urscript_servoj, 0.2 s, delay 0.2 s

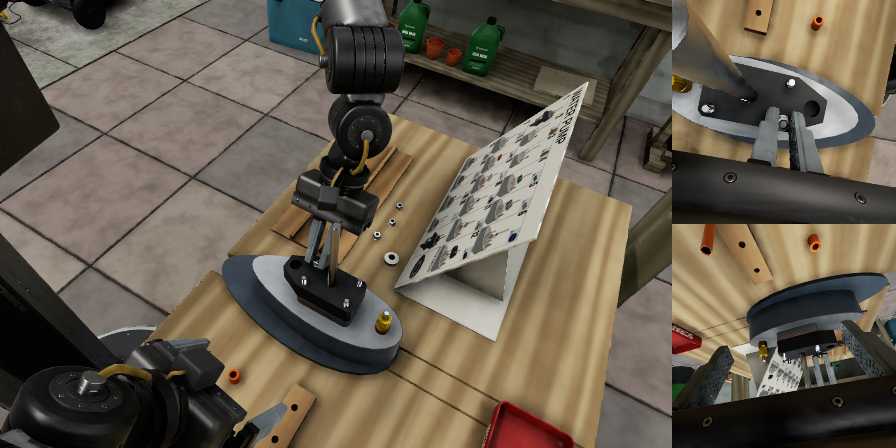R joints 60 22 -59 117 -81 -24 95, 466 -8 992, 17 56 -81, -96 29 0, 110. L joints 97 43 -119 107 -44 14 -127, 480 212 944, -8 -44 -90, -98 18 0, 12. Torso joints 799. Base. Camera 602 -128 1468, -18 61 -77, 94 34 5
servoj([1.0534, 0.3798, -1.0300, 2.0353, -1.4194, -0.4203, 1.6586]) # right
rq_move(1) # right
servoj([1.6850, 0.7589, -2.0817, 1.8643, -0.7709, 0.2451, -2.2108]) # left
rq_move(227) # left
set_torso([0.799])
set_base([0.000, 0.000, 0.0000])

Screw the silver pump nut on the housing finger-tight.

servoj([1.0535, 0.3803, -1.0298, 2.0363, -1.4195, -0.4200, 1.6592]) # right
servoj([1.6811, 0.7696, -2.0747, 1.8836, -0.7664, 0.2086, -2.1683]) # left
rq_move(192) # left
set_base([0.000, 0.000, 0.0003])
